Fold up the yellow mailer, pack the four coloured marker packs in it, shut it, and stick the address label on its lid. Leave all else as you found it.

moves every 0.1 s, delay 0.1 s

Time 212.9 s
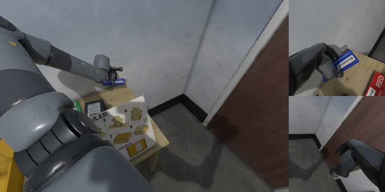C545 R629577283504600507549492587057t517510623i527583624m506584625r484583621e595601212 L454617412500600500501500400043t516485623i526426625m506425624r485424621e416516323 E543546

L539466484500519500500
L538467484500520500500
L537468484499520500500
L537469484499519500500
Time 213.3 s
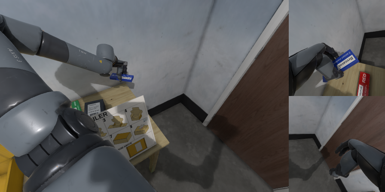C545 R629577283504600507549492587057t517510623i527583624m506584625r484583621e595601212 L471603405499600500472500404043t516485623i526426625m506425624r485424621e417509318 E543546

L537470483500519499500
L537470483500519499500
L537469483500519500500
L536468483500519500500
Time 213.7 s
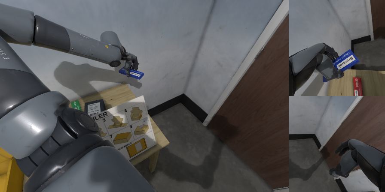C545 R629577283504600507549492587057t517510623i527583624m506584625r484583621e595601212 L487589397500600500446500416043t516485623i526426625m506425624r485424621e417507315 E543546

L536469483499519500500
L536469483499519500500
L527476487500515500500
L513489494500508500500
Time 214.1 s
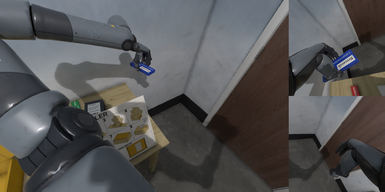C545 R629577283504600507549492587057t517510623i527583624m506584625r484583621e595601212 L502576390500600500425500434043t516485623i526426625m506425624r485424621e416511318 E543546

hold
hold
hold
hold
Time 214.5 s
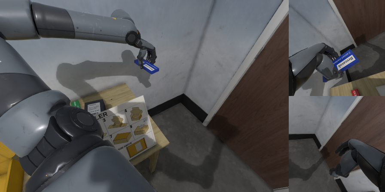C545 R629577283504600507549492587057t517510623i527583624m506584625r484583621e595601212 L504575389500600500422500437043t516485623i526426625m506425624r485424621e416511319 E543546

hold
B500500504
B500500510
B500500519
B500500527
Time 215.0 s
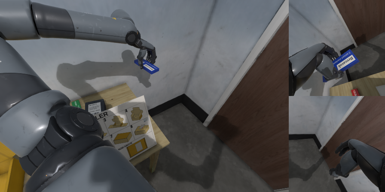C545 R629577283504600508549491587057t517510623i527583624m506584625r484583621e595601213 L504575389500600500422500437043t516485623i526426625m506425624r485424621e415511318 E543546

R499500501 L498500501 B500500534
B500500540
L499499500 B500500546
R499499500 B500500552
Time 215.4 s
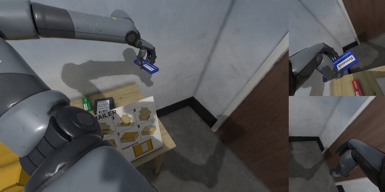C545 R629577283504600507549492587057t517510623i527583624m506584625r484583621e595601214 L503575389500600500422500437043t516485623i526426625m506425624r485424621e414511317 E543546

L499500499500499500500 B500500558
B500500563
R499500501 L499500500 B500500568
B500500572
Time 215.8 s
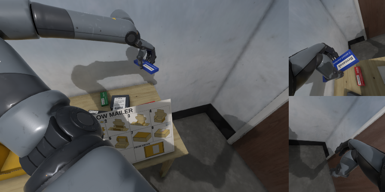C545 R629577283504600507549492587057t517510623i527583624m506584625r484583621e595601215 L503575389500600500423500436043t516485623i526426625m506425624r485424621e414511317 E543546

L499499500 B500500576
B500500580
B500500582
B500500584
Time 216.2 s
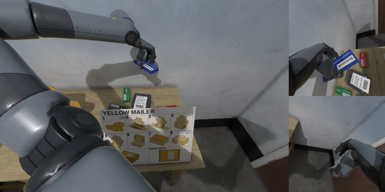C545 R629577284504600507549492587057t517510623i527583624m506584625r484583621e595601216 L503575389500600500423500436043t516485623i526426625m506425624r485424621e413511316 E543546

B500500585
B500500586
B500500586
B500500584
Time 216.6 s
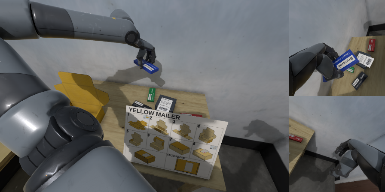C545 R629577284504600507549492587057t517510623i527583624m506584625r484583621e595601216 L503575389500600500423500436043t516485623i526426625m506425624r485424621e413511316 E543546

B500500582
B500500580
B500500578
B500500574
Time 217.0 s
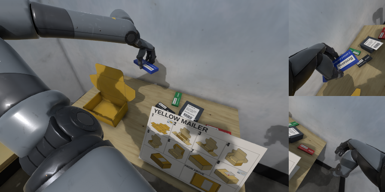C545 R629577284504600507549492587057t517510623i527583624m506584625r484583621e595601215 L503575389500600500423500436043t516485623i526426625m506425624r485424621e413511316 E543546

B500500569
B500500564
B500500560
R501500499 B500500554
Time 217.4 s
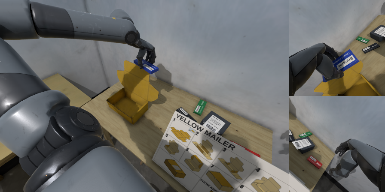C545 R629577284504600507549492587057t517510623i527583624m506584625r484583621e595601212 L503575389500600500423500437043t516485623i526426625m506425624r485424621e416511318 E543546

B500500548
L501500499 B500500541
Lt505461488r500507498 B500500534
R500500499 B500500527
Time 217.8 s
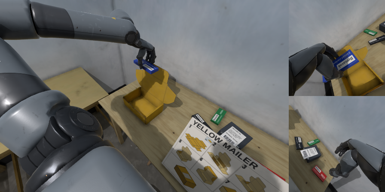C545 R629577283504600507549492587057t517510623i527583624m506584625r484583621e595601214 L503575389500600500423500436043t516485623i526426625m506425624r485424621e415511317 E543546

L501499500 B500500520
R501500498 B500500513
L502500500500501500500
hold
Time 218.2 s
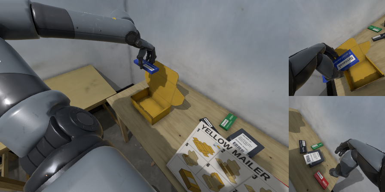C545 R629577283504600507549492587057t517510623i527583624m506584625r484583621e595601212 L503575389500600500423500436043t517485624i526426625m506425624r485425621e416511319 E543546

L501499499
hold
hold
hold
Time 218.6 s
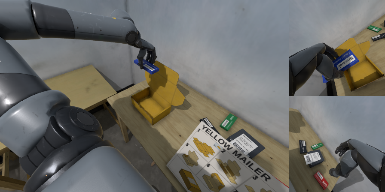C545 R629577283504600507549492587057t517510623i527583624m506584625r484583621e595601212 L504575389500600500422500437043t517485624i526426625m506425624r485425621e416511319 E543546

hold
L503522500
L505544499500501500500
L506554499
L506553501500501500500
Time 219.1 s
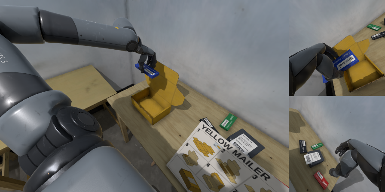C545 R629577283504600508549491587057t517510623i527583624m506584625r484583621e595601213 L505584389500600500422500438043t517485624i526426625m506425624r485425621e417514322 E543546

L505552501
L505551500501501500500
L506551500
L508552500500501500500
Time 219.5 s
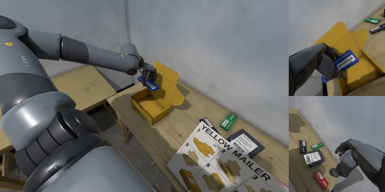C545 R629577283504600507549491587057t517510623i527583624m506584625r484583621e595601212 L508609389499600500421499439043t517485624i526426625m506425624r485425621e418529332 E543546

L508552500
L507552500t503461488r500505499
L506552500501501499500
L505552501
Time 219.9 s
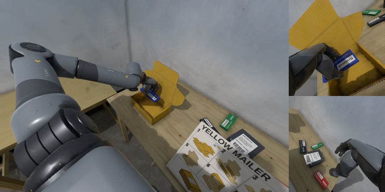C545 R629577283504600507549492587057t517510623i527583624m506584625r484583621e595601212 L511632389499600499420499440043t517485624i526426625m506425624r485425621e420548337 E543546

L503552501
L502550502
L500540502
L500527501
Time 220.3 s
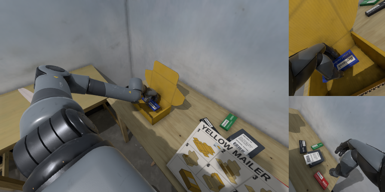C545 R629577283504600507549492587057t517510623i527583624m506584625r484583621e595601212 L512653390500600500420499440043t517485624i526426625m506425624r485425621e423565337 E543546

L500513500
hold
hold
hold
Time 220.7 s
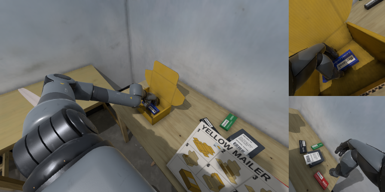C545 R629577283504600507549491587057t517510623i527583624m506584625r484583621e595601212 L512658390500600500420500440043t517485624i526426625m506425624r485425621e424568337 E543546

Lt502470493i499517496m500509498r500504499
Lt500489499i500506499m500503499r500501500
Lt500501500i500499500m500499500r500499500
Lt500501500m500499500r500499500
Lt500501500i500498500m500498500r500498500
Lt500501500i500498500m500498500r500498500
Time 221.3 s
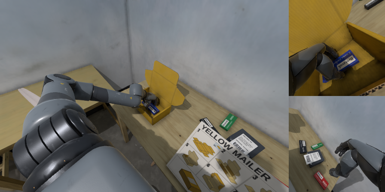C545 R629577283504600507549492587057t517510623i527583624m506584625r484583621e595601212 L512658390500600500420500440048t517488624i526424625m506424625r485423621e424568337 E543546

Lt500504499i501494500m500494500r500495500
Lt501508499i501490500m500490500r499490500
Li501490500m500491500r499490500
Lt500504500
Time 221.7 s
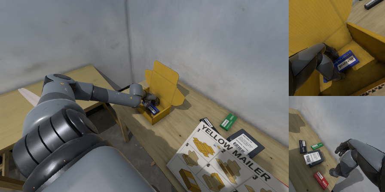C545 R629577283504600507549492587057t517510623i527583624m506584625r484583621e595601212 L512658390500600500420500440062t517494623i527416625m506415625r484416621e424568337 E543546

Lt500500501i500498500
Lm500499500
hold
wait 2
L499477498t500504500i500496500m500496500r500496500
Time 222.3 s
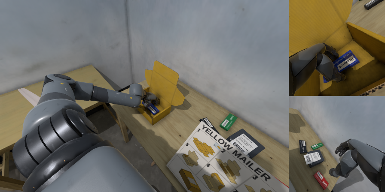C545 R629577283504600507549492587057t517510623i527583624m506584625r484583621e595601212 L512658390500600500420500440067t517495624i527412625m506412625r484411621e424568337 E543546

L498454496
L498444493500501499500
L501449488499502498500
L510465477499506493500m500499500
